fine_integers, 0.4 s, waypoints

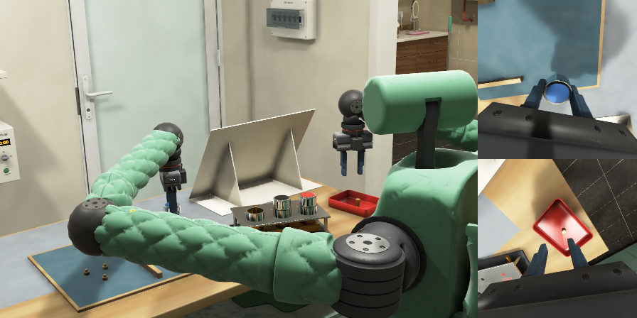R 449 -520 121, 0 0 -100, -71 -71 0, 40. L 797 -79 79, -1 -1 -100, 73 -68 0, 46. Camera -335 1214 737, 55 -79 -29, -83 -56 -3
44948,-52001,12125,-29015,12037,-12,3979,79723,-7919,7881,28772,12557,-115,4606

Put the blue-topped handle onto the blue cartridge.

44978,-52005,12138,-29015,12035,-12,3979,67592,-12762,14536,28784,12573,-65,3660
